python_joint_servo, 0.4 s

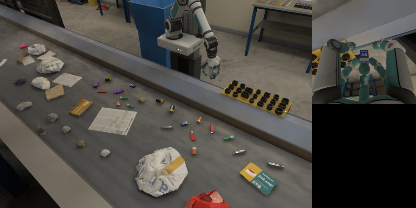R joints -64 29 98 12 55 -142, 263 509 261, -17 5 -98, -94 -32 14, 43, tips 0 -47 147, 45 -14 147, 13 17 148, 13 -17 93, -19 -6 149. Torso joints 796. Base. Camera 1470 1158 1189, -52 -54 -66, -67 74 -8
arm.servo_j([-1.111, 0.507, 1.713, 0.210, 0.960, -2.476])
arm.gripper.move(0.043)
arm.move_thumb(0.000, -0.047, 0.147)
arm.move_index(0.045, -0.014, 0.147)
arm.move_middle(0.013, 0.017, 0.148)
arm.move_ring(0.013, -0.017, 0.093)
arm.move_little(-0.019, -0.006, 0.149)
torso.move(0.796)
base.move(0.000, 0.000, 0.000)

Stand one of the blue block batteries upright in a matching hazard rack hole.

arm.servo_j([-1.202, 0.643, 1.469, 0.260, 1.122, -2.661])
arm.gripper.move(0.042)
arm.move_index(0.045, -0.015, 0.146)
arm.move_middle(0.011, 0.016, 0.147)
arm.move_ring(0.013, -0.017, 0.094)
arm.move_little(-0.018, -0.006, 0.147)
